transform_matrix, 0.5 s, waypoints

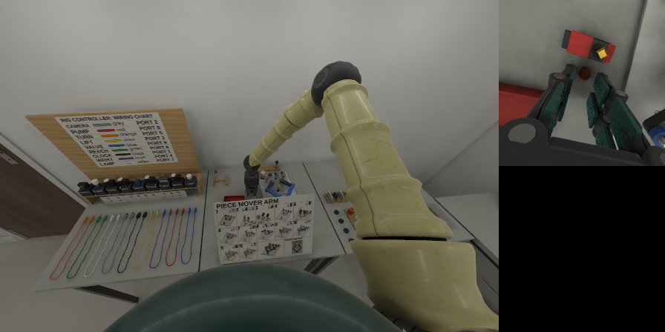R 722 -74 34, 0 0 -100, -14 -99 0, 27. Base. Head -5 45. Camera 131 -8 837, 70 -6 -71, -9 -100 0
matrix: 0.991 -0.137 0.003 0.722 -0.137 -0.991 -0.003 -0.074 0.003 0.002 -1.000 0.034; gripper: 0.027
base: 0.000 0.000 0.000
head: -0.089 0.785

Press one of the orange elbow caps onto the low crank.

matrix: 0.991 -0.137 0.003 0.723 -0.137 -0.991 -0.002 -0.074 0.003 0.002 -1.000 0.025
